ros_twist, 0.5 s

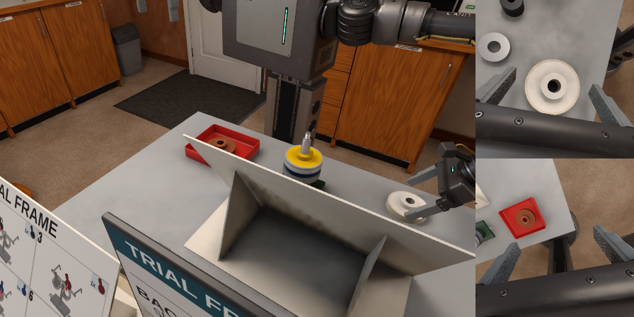R 455 -78 370, 0 0 -100, 0 -100 0, 110. L 283 563 44, 15 -56 -82, -97 -26 0, 110. Camera 921 571 553, -59 -50 -63, -65 76 1

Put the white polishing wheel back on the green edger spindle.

right_twist: {linear: {x: 0.000, y: 0.000, z: 0.000}, angular: {x: 0.00, y: 0.00, z: 0.00}}
right_gripper: {position: 0.110}
left_twist: {linear: {x: -0.002, y: -0.005, z: -0.050}, angular: {x: 0.00, y: 0.00, z: 0.00}}
left_gripper: {position: 0.110}
